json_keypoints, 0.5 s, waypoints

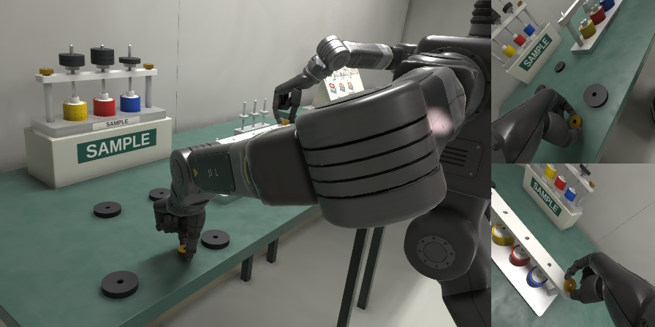R 466 -126 1000, 1 0 -100, 96 29 0, 3, tips 0 34 125, 28 59 126, 7 45 70, -10 41 62, -21 41 56. L 328 391 867, 0 0 -100, -87 49 0, 12, tips 15 -28 124, 15 -65 125, 7 -45 63, -10 -43 56, -22 -42 51. Base. Camera -119 847 1272, 55 -76 -35, -79 -61 9
{"right": {"points": [465.4, -125.9, 1120.4, 455.0, -129.6, 1000.4, 477.1, -122.9, 1000.5], "thumb": [0.4, 33.6, 124.8], "index": [28.0, 58.8, 125.6], "middle": [6.9, 44.6, 69.6], "ring": [-10.2, 40.9, 62.2], "little": [-21.5, 40.7, 56.1]}, "left": {"points": [327.8, 390.9, 986.9, 313.6, 398.8, 866.9, 341.7, 383.2, 866.9], "thumb": [14.6, -27.7, 124.1], "index": [15.1, -64.5, 125.1], "middle": [6.7, -45.0, 62.6], "ring": [-10.4, -43.1, 55.6], "little": [-22.0, -41.8, 50.5]}, "base": [0.0, 0.0, 0.000]}

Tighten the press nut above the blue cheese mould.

{"right": {"points": [465.6, -126.0, 1120.6, 456.7, -129.2, 1000.6, 475.8, -123.4, 1000.7], "thumb": [15.4, 38.5, 122.6], "index": [18.4, 55.2, 123.0], "middle": [6.9, 44.5, 68.7], "ring": [-10.2, 40.9, 62.0], "little": [-21.1, 40.7, 55.6]}, "left": {"points": [328.0, 390.8, 987.0, 319.1, 395.8, 867.1, 336.6, 386.0, 867.0], "thumb": [15.7, -40.7, 120.5], "index": [16.9, -52.9, 121.8], "ring": [-10.6, -43.4, 55.4], "little": [-21.4, -41.4, 51.0]}}
